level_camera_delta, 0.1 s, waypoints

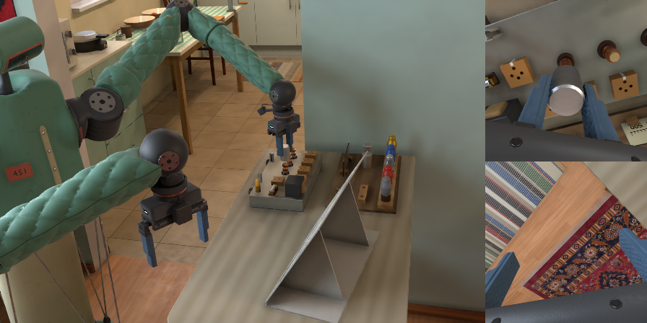R -176 642 944, 0 100 0, 79 0 62, 110. L 81 839 1770, 0 100 1, 74 0 67, 33. Base. Camera 972, -3 44 90, 100 8 0

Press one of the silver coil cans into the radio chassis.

R501500500 L499504500500501500490 B500500500
